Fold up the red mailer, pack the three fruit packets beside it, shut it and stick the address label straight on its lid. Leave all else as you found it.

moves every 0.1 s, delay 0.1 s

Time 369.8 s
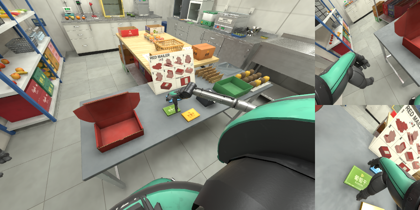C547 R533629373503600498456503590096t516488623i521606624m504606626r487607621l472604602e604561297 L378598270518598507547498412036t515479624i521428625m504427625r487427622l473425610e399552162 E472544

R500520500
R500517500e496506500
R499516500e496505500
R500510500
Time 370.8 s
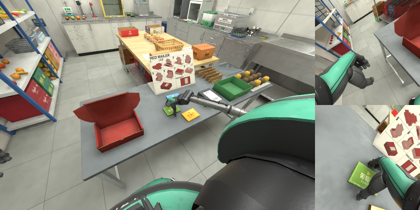C547 R532640374502600499456502590096t515488623i521606624m504606625r487607621l472604602e601566297 L378598270518598507547498412036t515479624i521428625m504427625r487427622l473425610e399552163 E472544

Rt500506502i500495502m500499500r500498500l500499501
Rt500510501i500492501m500495500r500495500l500497502
Rt500508501r500495500
Ri500495500m500494500r500495500l500498501
Rt499504500i500495500m500494501r500495500l500497502
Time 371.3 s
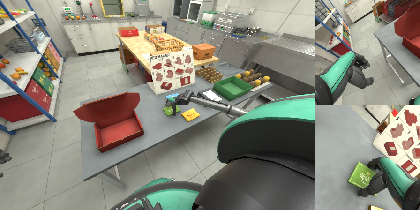C547 R532640374502600499456502590089t516497625i521598625m504604625r488602621l472602604e601566297 L378598270518598507547498411036t515479624i521428625m504427625r487427622l473425610e399552162 E472544

Rt499505500i500495500m500494501r500495500
Ri500495500m500494501r500495500
Rt500504500i500495500m500494500r500494500l500496502
Rt500505500i500495500r500494500l500495502
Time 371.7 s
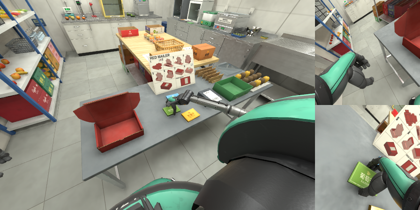C547 R532640374502600499456502590080t515501624i521592625m504600625r488596621l472598606e601566297 L378598270518598507547498412036t515479624i521428625m504427625r487427622l473425610e399552162 E472544

Ri500495500m500494500r500495500
Rt500499500i501500500m500494500r500495500l500497501
Rt500499500i500501500r500495500l500495502
Rm500494500r500500501l500491501
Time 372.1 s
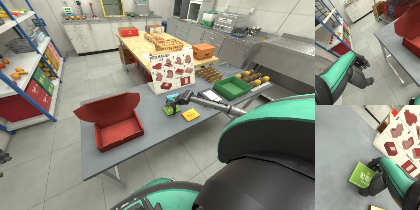C547 R532640374502600499456502590075t515502624i521590625m504594625r488590621l472592608e601566297 L378598270518598507547498412036t515479624i521428625m504427625r487427622l473425610e399552162 E472544

Rm500494501r500501500
hold
Rm500495500l500495500
R501493499m500495500l500494500
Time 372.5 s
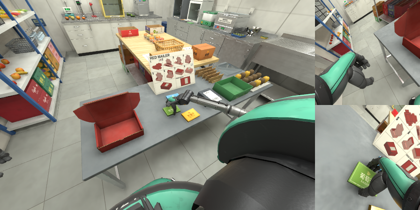C547 R532640374502600499456502590074t515501624i521591625m504590625r488590622l473584609e601566297 L378598270518598507547498412036t515479624i521428625m504427625r487427622l473425610e399552162 E472544

R500482499t500507500i500496500m500499500r500499500l500504500
R495473497t501516500i500492500m500498500r500498500
R490472492501500500500t501524499i500489500m500496499r500497500
R487472490t501521500m500494500r500497500
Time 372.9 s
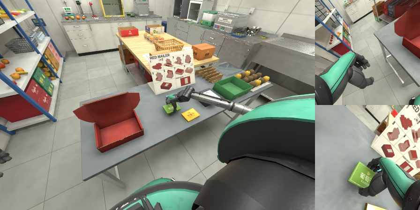C547 R531632372503600498456503590071t515504624i521589625m504590625r488590621l472586609e603563297 L378598270518598507547498412036t515479624i521428625m504427625r487427622l473425610e399552162 E472544

R486473490500500501500t500522499i500487500m500491499r500496500l500498500
R478474486500500501500
R469477480501500501500
R463479477
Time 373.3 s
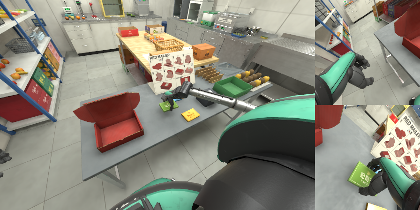C547 R523621367502600500456501590069t515505625i521589625m504589625r487589621l472584609e604561298 L378598270518598507547498412036t515479624i521428625m504427625r487427622l473425610e399552162 E472544

R463480477501500500500
R463483477502500501500
R462490476
R462494475501499501500
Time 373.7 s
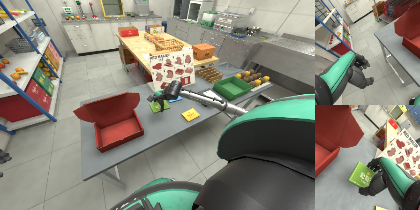C547 R509614358501600502457499590069t515505625i521589625m504589625r487589621l472584609e598567299 L378598270518598507547498412036t515479624i521428625m504427625r487427622l473425610e399552162 E472544

R463494476
R462497474502500501500
R459500472503500501500e468520503
R457501470502500501500e464519502
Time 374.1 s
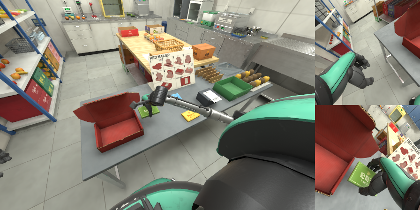C547 R491612346499600504456496590069t515505625i521589625m504589625r487589621l472584609e586576301 L378598270517598507547498412036t515479624i521428625m504427625r487427622l473425610e399552162 E472544

R456501471502500501500e462518500
R456501471503499501500e461517498
R457502470503499501500e461515496
R463502476t499521499e465512496
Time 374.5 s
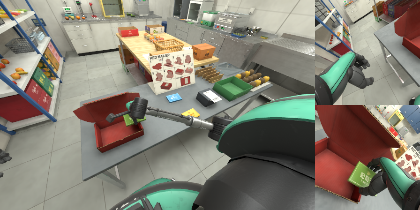C547 R472612334498600508456492589069t516505625i521589625m504589625r487589621l472584609e570584301 L378598270517598507547498412036t515479624i521428625m504427625r487427622l473425610e399552162 E472544

R470503484500500501500e471507497
R474504489
R475504490
R483502493
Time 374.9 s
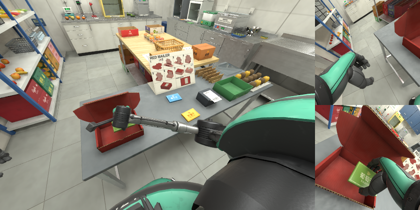C547 R460614327497600509456491589069t515504625i521588625m504589625r487589621l472584609e557588299 L378598270518598507547498412036t515479624i521428625m504427625r487427622l473425610e399552162 E472544

hold
R500500499
hold
R500501500
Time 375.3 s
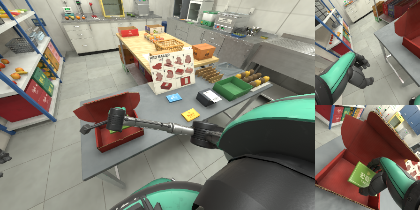C547 R456614325497600509456491589069t515504625i521588625m504589625r487589621l472584609e552588299 L378598270518598507547498411036t515479624i521428625m504427625r487427622l473425610e399552162 E472544

R493510503
R485522505500501500500
R486528505
R493529504
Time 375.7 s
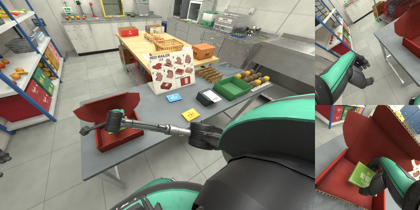C547 R452621327497600509457491590069t515504625i521588625m504589625r487589621l472584609e550589298 L378598270518598507547498412036t515479624i521428625m504427625r487427622l473425610e399552162 E472544

R498529503
R499528504e501502497
R499527503e500502498
R500525502e500502496
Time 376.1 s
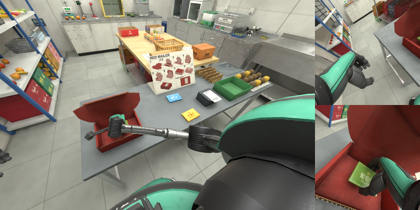C547 R451633328497600509457491590069t515504625i521588625m504589625r487589621l472584609e549590295 L378598270517598507547498412036t515479624i521428625m504427625r487427622l473425610e399552162 E472544

R500517500e500502496
hold
hold
hold
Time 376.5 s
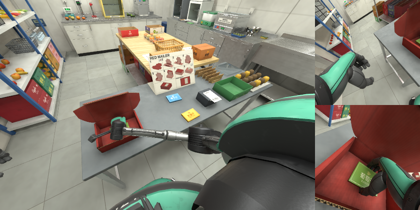C547 R450638329497600509457491590069t514504624i521588625m504589625r487589621l472584609e548591295 L378598270517598507547498412036t515479624i521428625m504427625r487427622l473425610e399552163 E472544

R500500500
hold
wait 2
R500500500500500500500
hold
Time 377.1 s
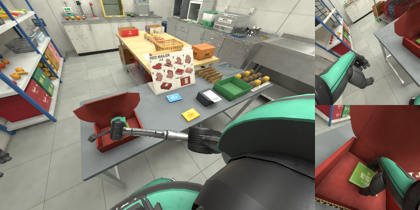C547 R450638329497600508457491590069t514504624i521588625m504589625r487589621l472584609e549591295 L378598270518598507547498411036t515479624i521428625m504427625r487427622l473425610e399552162 E472544

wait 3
Rt500512500i499493500m501496500r500498500
Rt500501500i500499500m500499500r500499500
Rt500499500i500501500m500501500r500501500l500501500
Rt500499500i500502500m500502500r500502500l500502500
Rt500499500i500502500m500502500r500503500l500503500
Rt500498500i500503500m500503500r500503500
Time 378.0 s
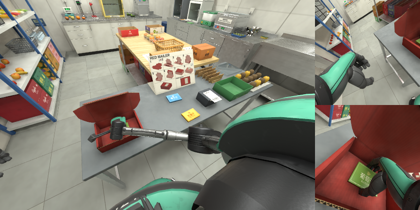C547 R450638329497600508457491590073t514502624i521589625m504590625r487590621l472585609e548591294 L378598270518598507547498412036t515479624i521428625m504427625r487427622l473425610e399552162 E472544

Rt500493500i500508500m500507500r500508500l501507499
Rt501493500i500509500m500508500r500509500l500511497
Ri500506500l500509497
Rm500503500l500506497
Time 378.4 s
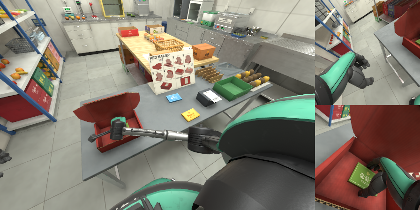C547 R450638329497600508457491590087t514495624i521598625m504597625r487598621l473594608e549591294 L378598270518598507547498412036t515479624i521428625m504427625r487427622l473425610e399552162 E472544

R500495500
R500485499501500500500
R501476498
R504471497
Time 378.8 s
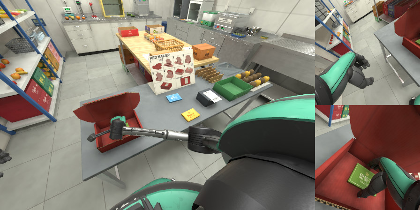C547 R450635328497600509457491590091t515494624i521600625m504600625r487601621l473596606e549591295 L378598270518598507547498412036t515479624i521428625m504427625r487427622l473425610e399552162 E472544

R506468496
R507468496
R510472498
R518478503e515494508
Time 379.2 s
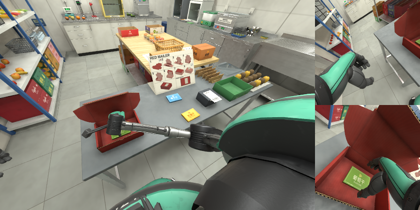C547 R453622327497600509457490590091t515494624i521600625m504600625r487601621l473596606e550590297 L378598270518598507547498411036t515479624i521428625m504427625r487427622l473425610e399552162 E472544

R525484506e523494509
R528486508
R533489509
R540493512499499499500
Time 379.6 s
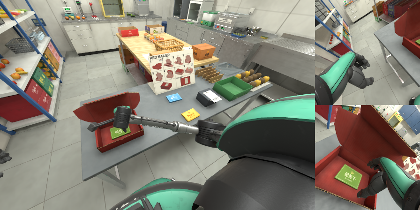C547 R462614329497599509457490590091t515494624i521600625m504600625r487601621l473596606e558587299 L378598270518598507547498412036t515479624i521428625m504427625r487427622l473425610e399552162 E472544

R545498513498499499500
R547500513498499499500
R548500513498499499500
R548499513498499499500e548474498
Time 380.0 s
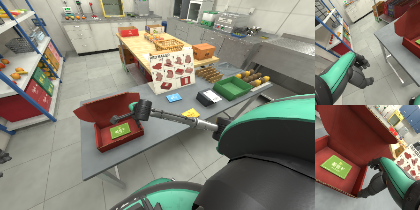C547 R480613334498600508456492589091t515494624i521600625m504600625r487601621l473596606e577583299 L378598270518598507547498411036t515479624i521428625m504427625r487427622l473425610e399552162 E472544

R547499513498499499500e546468497
R547499514498499499500
R546500515498499499500
R547504516
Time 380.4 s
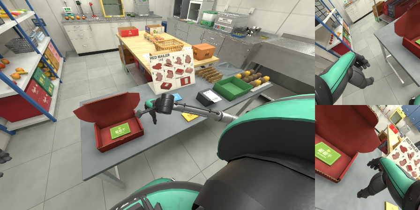C547 R501613340499600505454495589091t515494624i521600625m504600625r487601621l473596606e597570297 L378598270518598507547498411036t515479624i521428625m504427625r487427622l473425610e399552162 E472544

R547505516499500499500
R547506517498499499500
R547505517498499499500
R547505516
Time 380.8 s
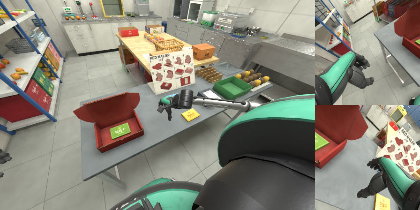C547 R518614346500600503453497588091t515494624i521600625m504600625r487601621l473596606e611550295 L378598270518598507547498411036t515479624i521428625m504427625r487427622l473425610e399552162 E472544

R546505515499500499500
R547505516498499499500
R547504516498499499500
R547504517
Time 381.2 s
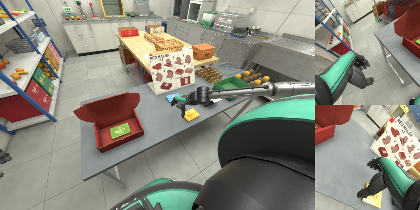C547 R541617354501600501452500588091t515494624i521600625m504600625r487601621l473596606e615524295 L378598270518598507547498412036t515479624i521428625m504427625r487427622l473425610e399552162 E472544

R547505517499500499500
R547505516498499499500
R537504513
R518501507
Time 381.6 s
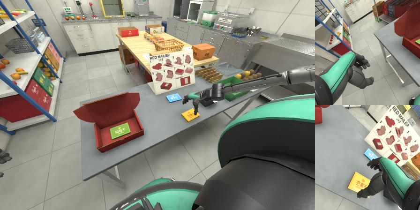C547 R561619361502600498451502587091t515494624i521600625m504600625r487601621l473596606e612511295 L378598270518598507547498412036t515479624i521428625m504427625r487427622l473425610e399552162 E472544

R505500502
hold
hold
R500513499t500496499i500504499m500505500r500504500l499506497
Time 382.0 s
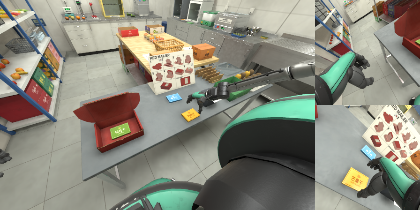C547 R566619363502600498451503587091t515494624i521600625m504600625r487601621l473596606e610509296 L378598270518598507547498412036t515479624i521428625m504427625r487427622l473425610e399552162 E472544

R501526499t500494499i500506499m500507500r500506500
R502532500l499506497
R502529501l499505497
R501525500
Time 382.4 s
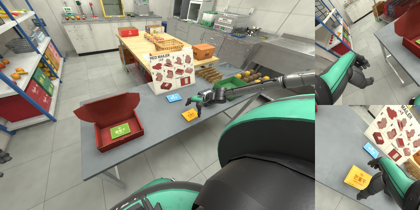C547 R566628362502600498451503587096t515488623i521606624m504606625r487606621l473600604e613518296 L378598270518598507547498411036t515479624i521428625m504427625r487427622l473425610e399552162 E472544

R500520501
R500517501
R500516500
R500510500
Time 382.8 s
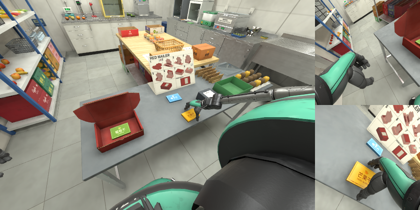C547 R566638362502600498451503587096t515488623i521606624m504606625r487607621l473601604e615530295 L378598270518598507547498411036t515479624i521428625m504427625r487427622l473425610e399552162 E472544

hold
hold
hold
Rt500502501i500498501m500497500r500497500l500496502
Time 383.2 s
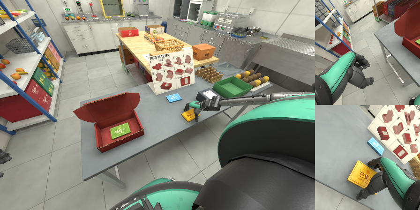C547 R566640363502600499451502587096t515488623i521606624m504606625r487607621l473601604e615534294 L378598270518598507547498412036t515479624i521428625m504427625r487427622l473425610e399552163 E472544

Rt500504501i500495501m500495500r500494500l500495503
R501501499499500499500t500504501m500494500l500495503
R501501498t500506501i500494501m500493501r500495500l500496502
Rt500506501i500495500m500493501r500494500l500496502
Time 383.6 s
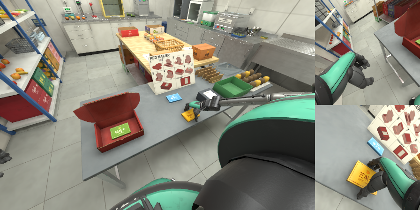C547 R566640363502600499451502587096t515490624i521602625m504605624r487602621l473596607e615534294 L378598270518598507547498412036t515479624i521428625m504427625r487427622l473425610e399552162 E472544

Rt500504500i500495500m500493501r500494500l500495502
Rt500502500i500496500r500494500l500495501
Ri500496500m500494501r500494500l500495501
Rt500501499i500495500m500494500r500494500l500496500
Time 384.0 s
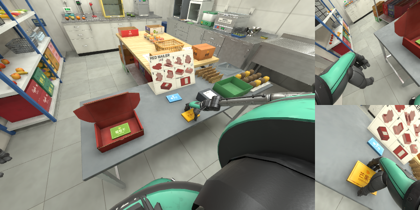C547 R566640363502600499451502587085t515497625i521595625m504600625r487594621l473589609e615534294 L378598270518598507547498411036t515479624i521428625m504427625r487427622l473425610e399552163 E472544

Rt500504500r500494500l500496500
Rt500505500i500496500m500494500r500495500l500496500
Rt500505500i500495500m500494501r500495500l500496500
Rt500499500m500494501r500499500l500496500
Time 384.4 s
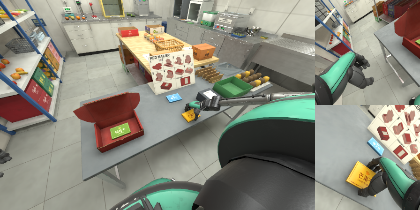C547 R566640363502600499451502587079t515499625i521592625m504595625r487588621l473584609e615534294 L378598270518598507547498411036t515479624i521428625m504427625r487427622l473425610e399552162 E472544

Ri500495500l500496500
Ri500495500m500495500l500496500
Ri500495500m500495500l500496500
Ri501500500m500495500l500496500
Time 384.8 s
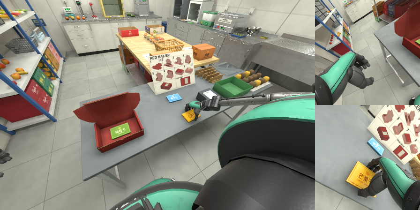C547 R566640363502600499451502587076t516498624i521587625m504593625r487587621l473579609e615534294 L378598270518598507547498412036t515479624i521428625m504427625r487427622l473425610e399552162 E472544

Rm500495500l500496500
Rm500495500l500496500
Rm500495500l500496500
Rm500499500l500496500
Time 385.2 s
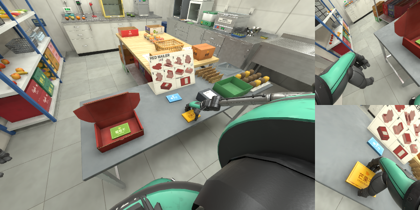C547 R566640363502600499451502587074t515498624i521587625m504587625r487587621l473573609e615534294 L378598270518598507547498412036t515479624i521428625m504427625r487427622l473425610e399552163 E472544

R501500498t500508501i500495500m500499500r500499500l500511500
R500491499t500517501i499491500m500497500r500498500
R498480499t500522501i499488500m501494500r500497500
R490473497500500500500
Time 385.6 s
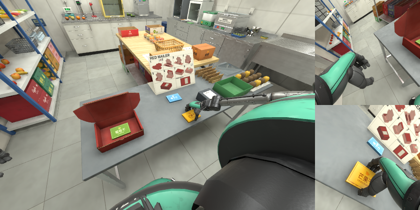C547 R566639363503600498451503587071t515500625i521586625m504586625r487586621l472580610e615532294 L378598270518598507547498412036t515479624i521428625m504427625r487427622l473425610e399552162 E472544

R483471494t500520500i500488499m500493499r500497500
R478472493m500493499
R476473492501500501500
R472478490501501501500r501497500
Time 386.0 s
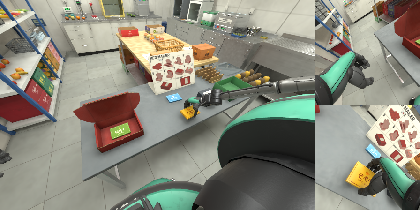C547 R560627361503600499451502587069t515501625i521585625m504586625r487586621l473583609e614521296 L378598270518598507547498412036t515479624i521428625m504427625r487427622l473425610e399552162 E472544

R468483488
R465486487
R465486487501500501500
R465486487
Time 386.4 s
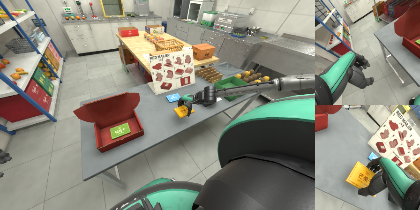C547 R549620357502600500452501588069t515501625i521585625m504585625r488586621l473583609e614521295 L378598270518598507547498412036t515479624i521428625m504427625r487427622l473425610e399552162 E472544

R465486488501500501500
R462490487501501501500
R458494485
R456496485501501501500e485570499
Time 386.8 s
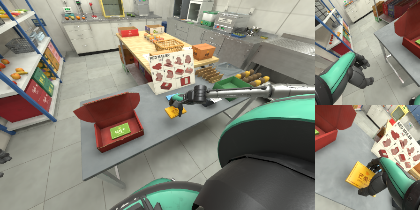C547 R534614352501600501452499588069t515501625i521585625m504585625r488586621l473583609e615534294 L378598270518598507547498411036t515479624i521428625m504427625r487427622l473425610e399552162 E472544

R455496485e477563502
R455496485502500500500
R456496484502500501500
R456498484502501501500
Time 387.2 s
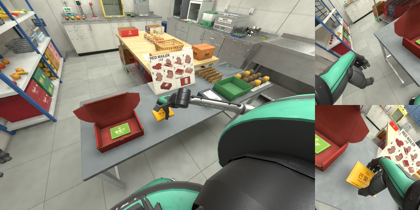C547 R513612344500600503454497589069t515501625i521585625m504585625r488585621l473583609e606561295 L378598270517598507547498412036t515479624i521428625m504427625r487427622l473425610e399552162 E472544

R455500485
R454501486502501501500
R453501486
R453501486502501501500
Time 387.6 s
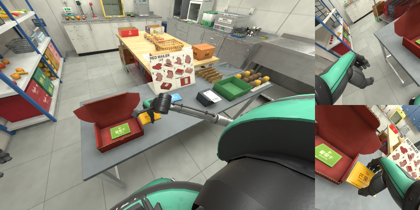C547 R496612339499600505455495589069t515501625i521585625m504585625r488585621l473583609e589578297 L378598270517598507547498412036t515479624i521428625m504427625r487427622l473425610e399552162 E472544

R454501487502501501500e455518505
R454501486502501501500e455513504
R455501487
R462502487501500501500
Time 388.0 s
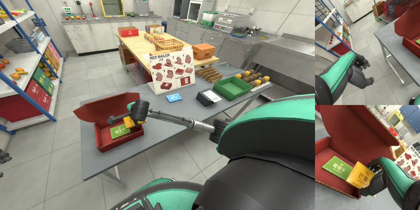C547 R473612332498600508456492590069t515501625i521585625m504585625r488585621l473583609e569586299 L378598270518598507547498412036t515479624i521428625m504427625r487427622l473425610e399552162 E472544

R471504488
R475504489
R477504490
R485502494
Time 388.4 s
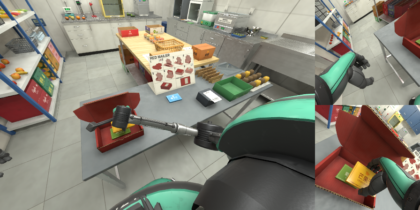C547 R459614327497600509457491590069t515501625i521585625m504585625r488585621l473583609e555589297 L378598270518598507547498412036t515479624i521428625m504427625r487427622l473425610e399552162 E472544

R495500498
hold
hold
hold
